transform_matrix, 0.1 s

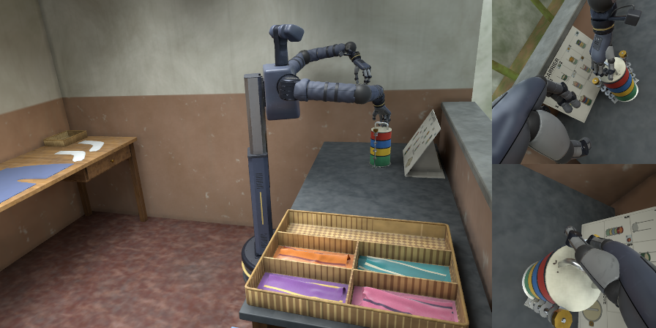R 567 -5 1004, -14 -15 -98, 66 72 -21, 0, tips 64 95 79, 23 80 105, 5 84 111, -14 78 106, -24 37 54. L 539 242 1222, 0 0 -100, -57 82 0, 46, tips 15 -16 124, 23 -77 126, 6 -77 125, -10 -40 66, -22 -39 59. Base. Camera -105 -2141 1630, -4 94 -34, 100 1 -8
right matrix: -0.735 0.663 -0.139 0.567 0.678 0.720 -0.151 -0.005 0.000 -0.205 -0.979 1.004; gripper: 0.000; thumb: 0.064 0.095 0.079; index: 0.023 0.080 0.105; middle: 0.005 0.084 0.111; ring: -0.014 0.078 0.106; little: -0.024 0.037 0.054
left matrix: -0.822 -0.570 -0.003 0.539 -0.570 0.822 -0.003 0.242 0.004 -0.001 -1.000 1.222; gripper: 0.046; thumb: 0.015 -0.016 0.124; index: 0.023 -0.077 0.126; middle: 0.006 -0.077 0.125; ring: -0.010 -0.040 0.066; little: -0.022 -0.039 0.059
base: 0.000 0.000 0.000

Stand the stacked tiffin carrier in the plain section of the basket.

right matrix: -0.735 0.655 -0.175 0.564 0.678 0.711 -0.189 -0.008 0.000 -0.257 -0.966 1.006; thumb: 0.064 0.095 0.080
left middle: 0.006 -0.078 0.125; little: -0.021 -0.039 0.059
